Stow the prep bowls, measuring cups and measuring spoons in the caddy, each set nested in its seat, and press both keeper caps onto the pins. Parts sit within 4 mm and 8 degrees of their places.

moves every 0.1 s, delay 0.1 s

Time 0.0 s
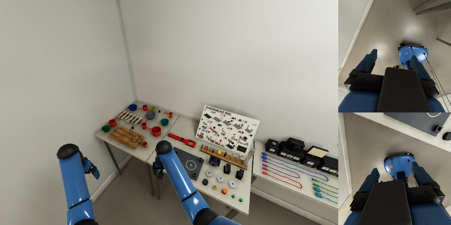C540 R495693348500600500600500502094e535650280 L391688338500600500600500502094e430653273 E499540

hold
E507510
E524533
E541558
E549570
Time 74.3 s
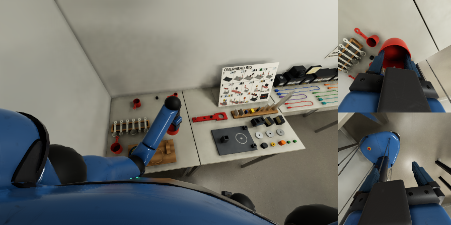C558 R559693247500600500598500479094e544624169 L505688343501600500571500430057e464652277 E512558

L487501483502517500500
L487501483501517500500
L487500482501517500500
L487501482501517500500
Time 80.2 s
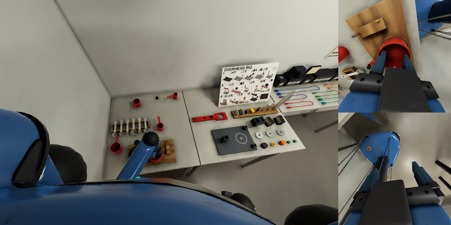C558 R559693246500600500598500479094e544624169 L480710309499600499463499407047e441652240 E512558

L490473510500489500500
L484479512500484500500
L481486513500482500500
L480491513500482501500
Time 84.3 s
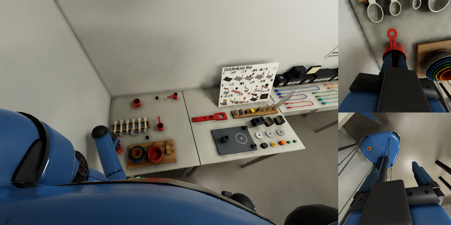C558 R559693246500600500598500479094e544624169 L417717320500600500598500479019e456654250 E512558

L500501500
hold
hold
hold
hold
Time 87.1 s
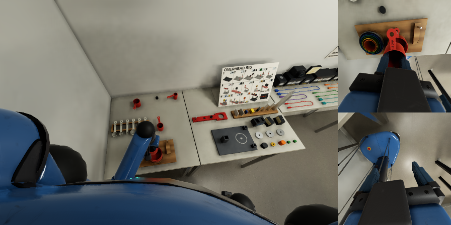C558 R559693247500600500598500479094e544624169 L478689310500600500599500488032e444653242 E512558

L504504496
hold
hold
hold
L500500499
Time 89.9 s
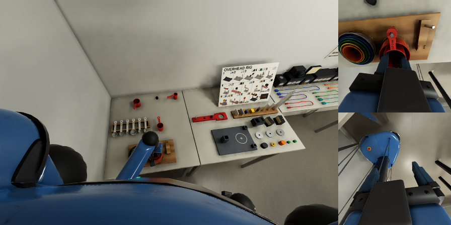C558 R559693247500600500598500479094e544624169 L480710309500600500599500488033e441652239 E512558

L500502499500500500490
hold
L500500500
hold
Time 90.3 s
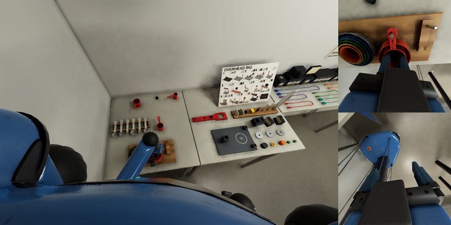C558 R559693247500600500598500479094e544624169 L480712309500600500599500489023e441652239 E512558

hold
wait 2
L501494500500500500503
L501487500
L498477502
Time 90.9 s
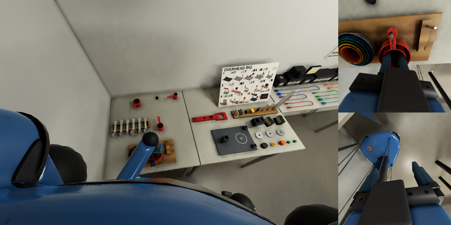C558 R559693247500600500598500479094e544624169 L480711309500600500599499489023e441652239 E512558

L493469505500498500486
L484470515500494500500
L475476525501490501500
L468485532501488501500
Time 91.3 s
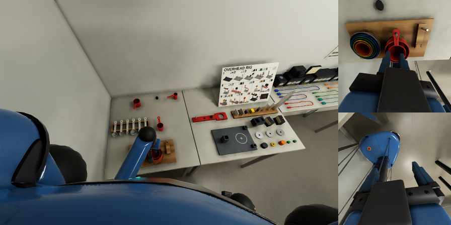C558 R559693247500600500598500479094e544624169 L477699312501600500600499493026e443653241 E512558

L465493536501487501500
L463497538502486502500
L462498539502486502500
L462499540502486502500
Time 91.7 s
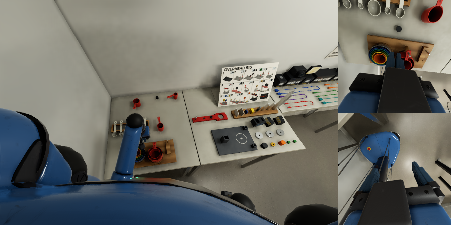C558 R559693246500600500598500479094e544624169 L462694327500600502599500513007e450654249 E512558

L462499540502485502500
L462500540502485502500
L462500540502486501500
L463501539503486501500
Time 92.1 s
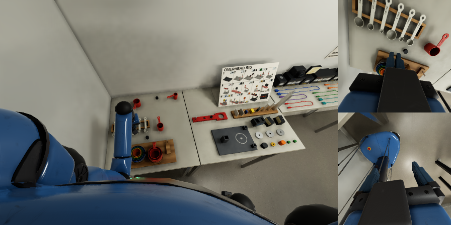C558 R559693247500600500598500479094e544624169 L445694345497600504594501535007e451654265 E512558

L463503537503486501500
L464508535502487501500
L467514532502488501500
L475521524502490501500
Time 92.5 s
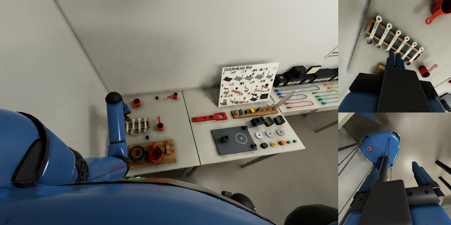C558 R559693246500600500598500479094e544624169 L429696361496600506585500553007e447652280 E512558

L484525514502493501500
L491520506
L497512501
L499506500
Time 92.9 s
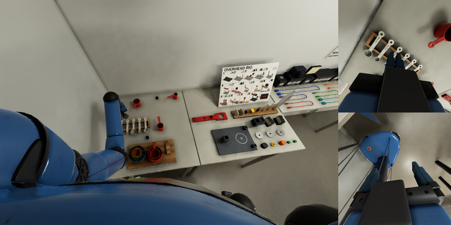C558 R559693246500600500598500479094e544624169 L421705368494600507578500562007e444650286 E512558

hold
hold
hold
B500500495
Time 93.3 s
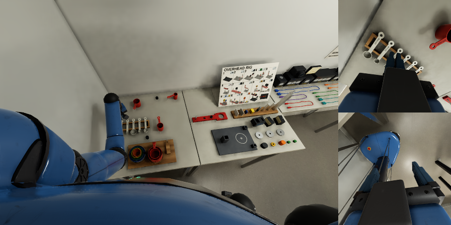C558 R559693247500600500598500479094e544624169 L420706368494599508579500562007e444650286 E512558

B500500481
B500500464
B500500451
B500500444
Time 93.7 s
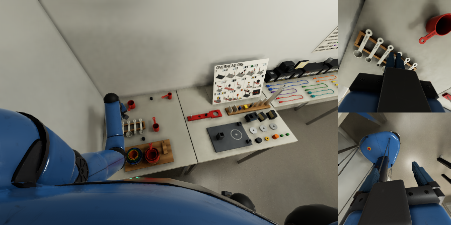C558 R559693247500600500598500479094e545624170 L420707368494599508579500562007e443650285 E512558

B500500444
B500500451
B500500465
B500500483
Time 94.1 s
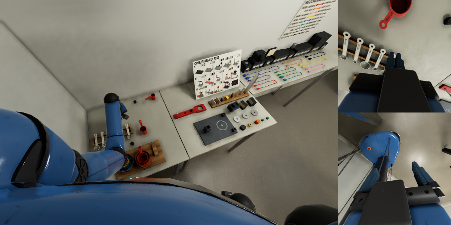C558 R559693246500600500598500479094e544624169 L420706368494599508579500562007e443650285 E512558

hold
hold
L496500503
L491500506
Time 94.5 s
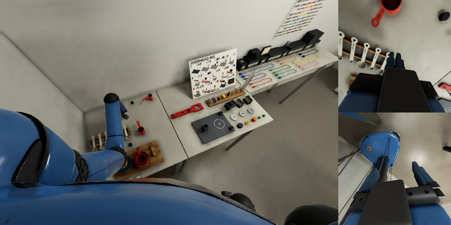C558 R559693247500600500598500479094e544624169 L420707368494600508579500562007e444650286 E512558

L483499512
L475499518
L468501524
L466503526
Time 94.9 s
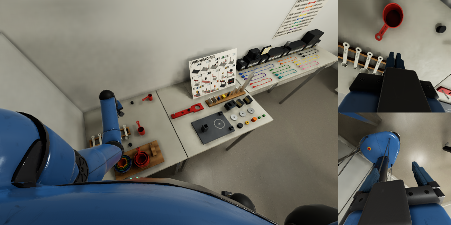C558 R559693247500600500598500479094e543624169 L411707375494600508579500562007e440647293 E512558

L468502523
L473501517
L481500511
L489499507
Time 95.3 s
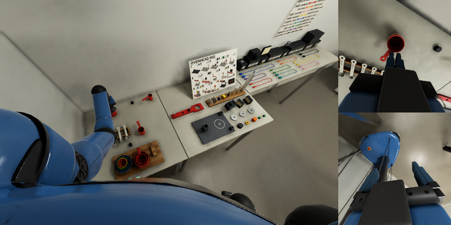C558 R559693246500600500598500479094e544624168 L398708383494600508579500562007e433639305 E512558

hold
L499499501
L500500500
hold
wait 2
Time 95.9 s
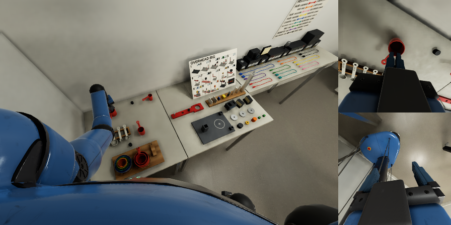C558 R559693246500600500598500479094e544624169 L396708385494599508579500562007e430637308 E512558

L499501502
L497503506
L495508508
L494514509
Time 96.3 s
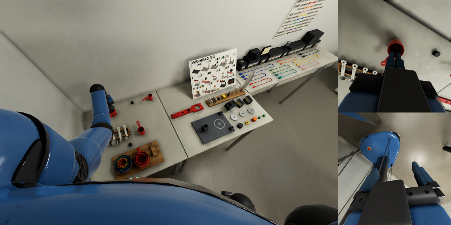C558 R559693247500600500598500479094e544624169 L395709387494599508579500562007e430636309 E512558

L496517506
L499516502
L500511499
L501505499500500500523
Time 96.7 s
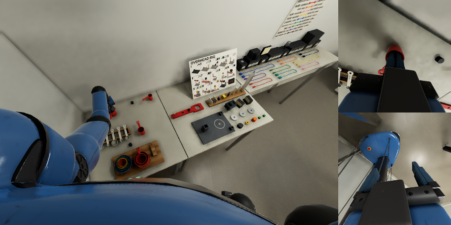C558 R559693246500600500598500479094e544624169 L394716388494600508579500562007e427630315 E512558

L501502499
L500501500
L500501500
hold
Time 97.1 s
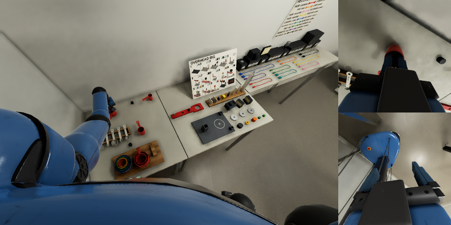C558 R559693247500600500598500479094e544624169 L393717389494600508579500562019e427630316 E512558

hold
hold
hold
hold
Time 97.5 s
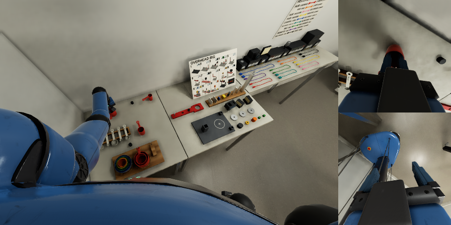C558 R559693247500600500598500479094e544624169 L394717388494600508579500562021e427630316 E512558

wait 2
L500496500
L501491499
L502479500
L503469499500502500500
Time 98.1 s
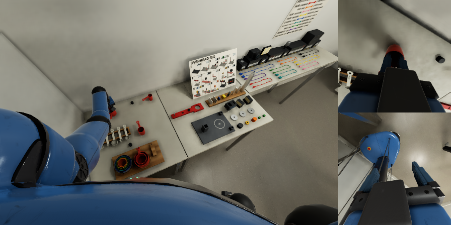C558 R559693246500600500598500479094e544624169 L394715388494600507579500562021e427631314 E512558

L506461494500506500500
L510458489499510500500
L512463486498514501500
L513473483498517501500
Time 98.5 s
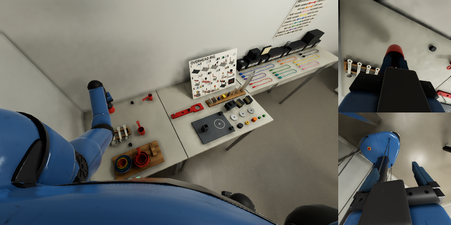C558 R559693246500600500598500479094e544624169 L396699386494600508583500555021e431637307 E512558

L513481482498518500500
L512487483497518500500
L513492482497518500500
L514495480498518500500
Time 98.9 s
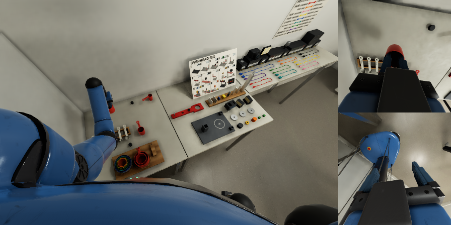C558 R559693247500600500598500479094e544624169 L402690378495600507595502531021e434642301 E512558

L515496480498518500500
L515496480498518500500
L514498481498518500500
L514500481498518500500
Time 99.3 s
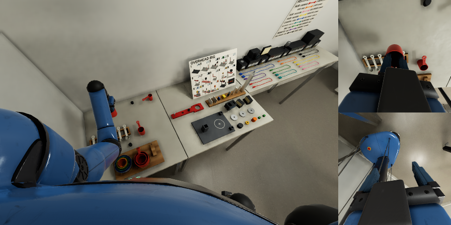C558 R559693247500600500598500479094e544624169 L409688369497600505600503503021e438646293 E512558

L515501481498518499500
L515501482498518499500
L514500483499518500500
L513500482499518500500
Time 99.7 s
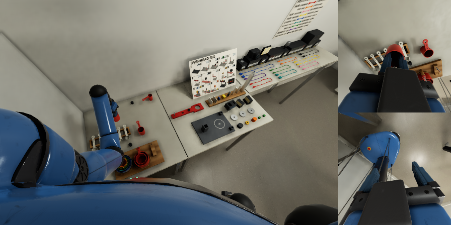C558 R559693246500600500598500479094e544624169 L415688361498600503597502475021e442650286 E512558

L513499481499518499500
L514499482499518499500
L515500482499518500500
L515500480499518500500
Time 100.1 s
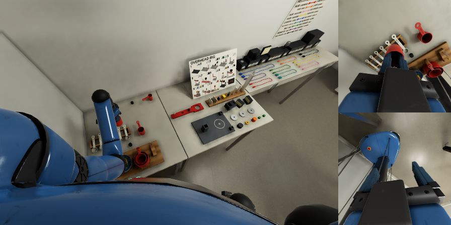C558 R559693247500600500598500479094e544624169 L421688353500600502586501449021e445652279 E512558

L514501480500517500500
L513502480501517500500
L514501481501518500500
L515499481501518499500
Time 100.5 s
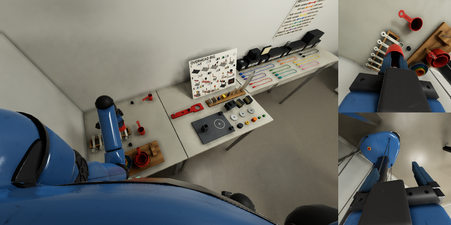C558 R559693246500600500598500479094e544624169 L428688344500600503569502427021e448654269 E512558

L515499481501518499500
L514500481500518500500
L514500481500518500500
L514499480500518500500
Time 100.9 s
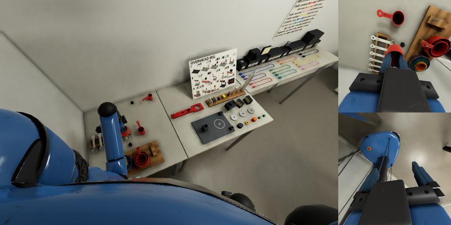C558 R559693247500600500598500479094e544624169 L434688336501600504546503411021e451655260 E512558

L514499480500518500500
L513499481500518499500
L514500482500518499500
L515500482499518499500
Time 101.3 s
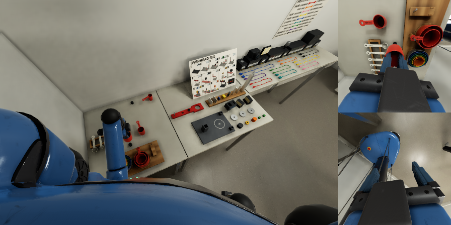C558 R559693247500600500598500479094e544624169 L440688327502600504519503402021e453654250 E512558

L514500482499518499500
L514499481499518499500
L515499480499517499500
L516500481499517499500
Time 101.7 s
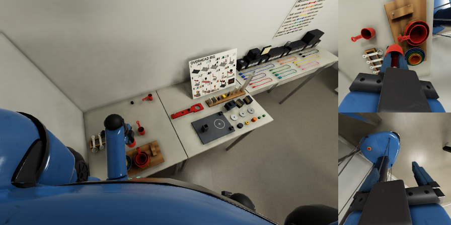C558 R559693246500600500598500479094e544624169 L447688319504600501491502400021e453653242 E512558

L515501481499518498500
L514501481499518498500
L515501481498518498500
L515501482498517498500
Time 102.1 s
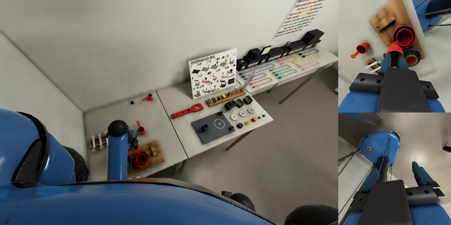C558 R559693247500600500598500479094e544624169 L454688310506600499464501407021e452652234 E512558

L512503483498515499500
L509503485499512499500
L506504490499508499500
L503504495499505499500
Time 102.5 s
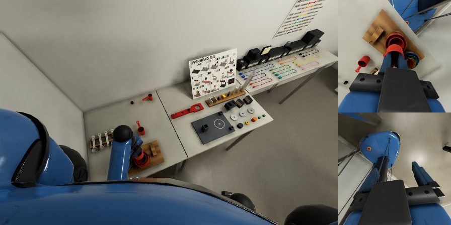C558 R559693246500600500598500479094e544624169 L459689303507600495443500418021e449650228 E512558

L501502497
hold
hold
hold
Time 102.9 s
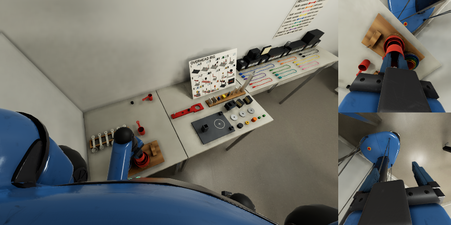C558 R559693247500600500598500479094e544624169 L460690301508599493440499420021e449649227 E512558

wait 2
L500506500501502500500
L500512500502503501500
L501518500502504501500
L501520500502504501500
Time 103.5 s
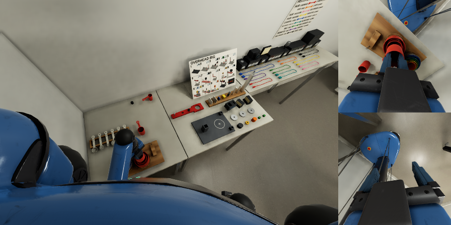C558 R559693246500600500598500479094e544624169 L460694301507600495437500422021e448649226 E512558

L500517500
L499511500
L500505500
hold
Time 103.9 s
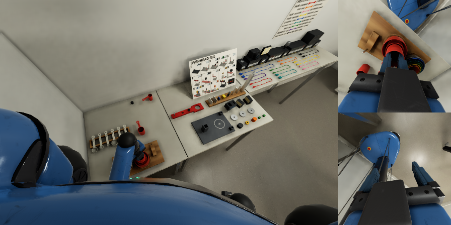C558 R559693247500600500598500479094e544624169 L460701301506600496435501424021e448648225 E512558

hold
hold
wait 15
L500504500499499499500
L500508500
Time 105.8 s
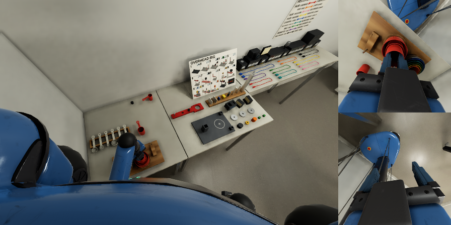C558 R559693247500600500598500479094e544624169 L461701301506600496435501424022e448648224 E512558

L500511500499499499500
L500512499
L500509500
L499507500
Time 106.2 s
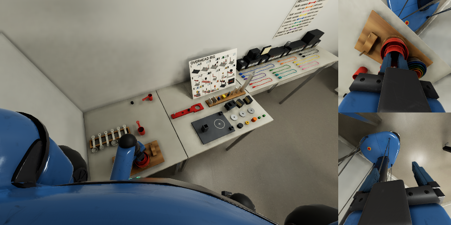C558 R559693246500600500598500479094e544624169 L461706301508600494436501423022e448648225 E512558

hold
L500501500
hold
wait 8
L500504500500501501500
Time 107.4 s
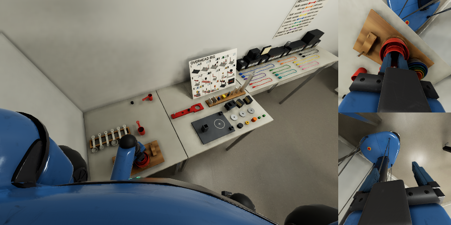C558 R559693247500600500598500479094e544624169 L460707301508600495436501423022e448648225 E512558

L500508501500502501500
L500507501
L501505500500500500490
L501504501500500500490
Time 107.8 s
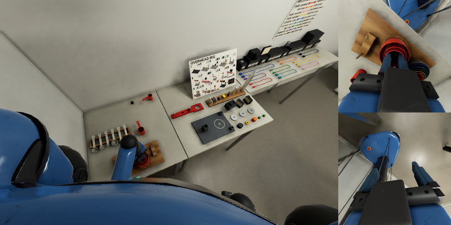C558 R559693247500600500598500479094e544624169 L460710301507600494435500424022e448649225 E512558

L500503501500500500490
hold
hold
hold
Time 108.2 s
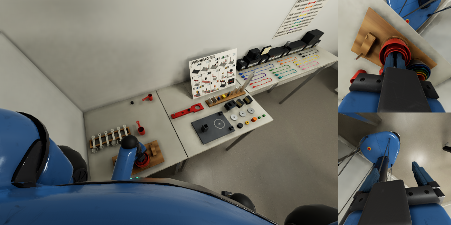C558 R559693247500600500598500479094e544624169 L460711302506600495435500424011e448649226 E512558

hold
L500495500
L501488500500500500503
L500478503500500500503
L499470508500498501486
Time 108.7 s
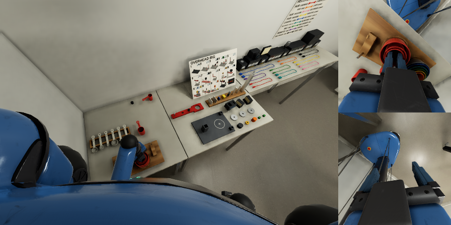C558 R559693247500600500598500479094e544624169 L461708302507600495435500424015e448649225 E512558

L496472522500495501500
L493479537500492502500
L492487546500490502500
L493493550501489502500
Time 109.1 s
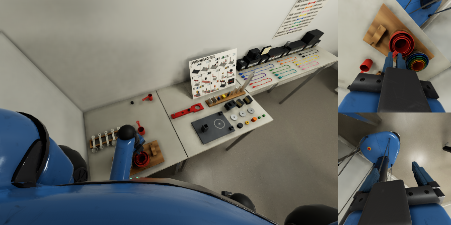C558 R559693247500600500598500479094e544624169 L459697312505600496441500419006e450652236 E512558

L494499551501489503500
L494504550501489503500
L493509549502489502500
L493513547502489502500
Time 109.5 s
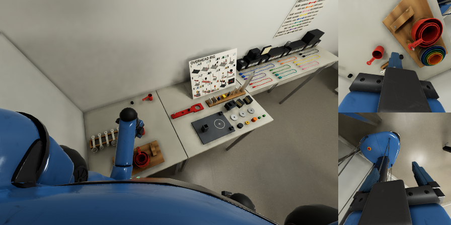C558 R559693246500600500598500479094e544624169 L456696333502600497455498411000e451655257 E512558

L494518536502492502500
L496522523502495501500
L498519510
L499512502
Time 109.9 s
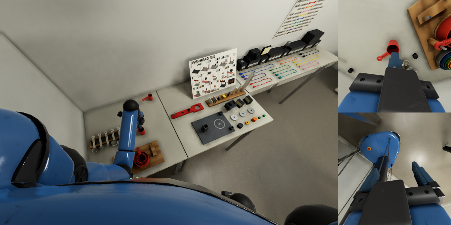C558 R559693246500600500598500479094e544624168 L453704350500600499467499406000e452654270 E512558

L500506499
L500502499
hold
hold
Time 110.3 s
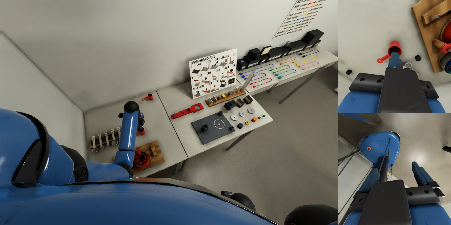C558 R559693247500600500598500479094e544624169 L453707351500600500467500406000e452654271 E512558

hold
L501505499500499501500
L502511498
L502517499500499500500
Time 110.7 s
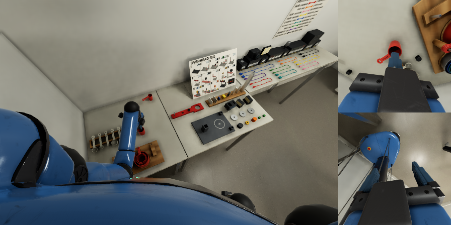C558 R559693246500600500598500479094e544624169 L453708350499600500468500405000e452654270 E512558

L501521500
L500517500
L499510500500500500520
L499505500
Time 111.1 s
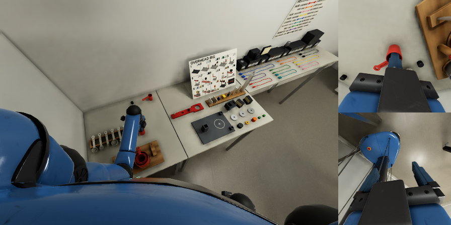C558 R559693247500600500598500479094e544624169 L454716350499600500469500405000e452654270 E512558

L500502501
hold
hold
hold
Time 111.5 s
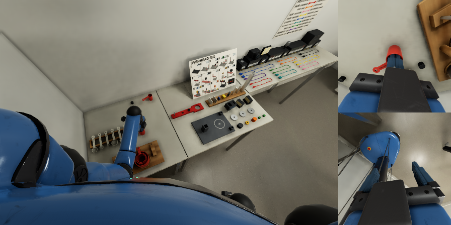C558 R559693247500600500598500479094e544624169 L453718350499600500469500405008e452654271 E512558

hold
hold
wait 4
L500495500
L500489500
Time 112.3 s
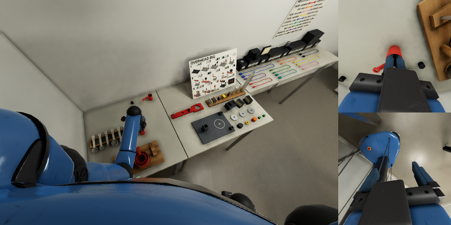C558 R559693247500600500598500479094e544624169 L453718350499600500469500405011e452654271 E512558

L500478500
L501467498
L503459490
L505456480
